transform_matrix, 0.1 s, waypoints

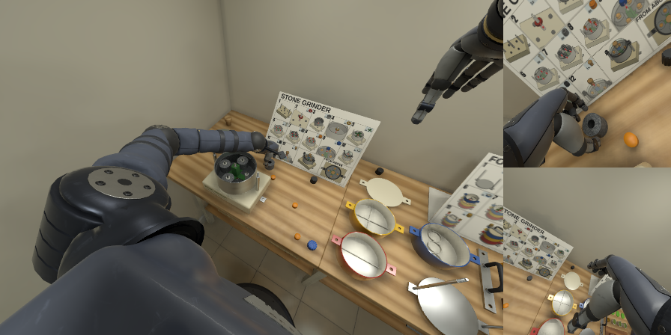R 550 2 517, 0 0 -100, 100 0 0, 96, tips 15 -12 123, 21 106 124, 4 106 125, -13 107 122, -28 104 102. L 601 348 46, 1 0 -100, -100 -9 -1, 36, tips 15 -12 124, 15 -82 125, 6 -43 74, -10 -40 66, -21 -39 60. Base. Head 40 52. Camera 108 49 712, 48 40 -78, 64 -77 0
right matrix: 0.000 1.000 0.000 0.550 1.000 0.000 0.000 0.002 0.000 0.000 -1.000 0.517; gripper: 0.096; thumb: 0.015 -0.012 0.123; index: 0.021 0.106 0.124; middle: 0.004 0.106 0.125; ring: -0.013 0.107 0.122; little: -0.028 0.104 0.102
left matrix: 0.091 -0.996 0.007 0.601 -0.996 -0.091 -0.004 0.348 0.004 -0.007 -1.000 0.046; gripper: 0.036; thumb: 0.015 -0.012 0.124; index: 0.015 -0.082 0.125; middle: 0.006 -0.043 0.074; ring: -0.010 -0.040 0.066; little: -0.021 -0.039 0.060
base: 0.000 0.000 0.000
head: 0.698 0.900

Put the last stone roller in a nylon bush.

right matrix: 0.000 1.000 0.000 0.549 1.000 0.000 0.000 0.003 0.000 0.000 -1.000 0.517
left matrix: 0.091 -0.996 0.007 0.600 -0.996 -0.091 -0.003 0.348 0.004 -0.007 -1.000 0.041; gripper: 0.037; thumb: 0.015 -0.011 0.124; middle: 0.006 -0.043 0.073; little: -0.021 -0.040 0.060
head: 0.697 0.900
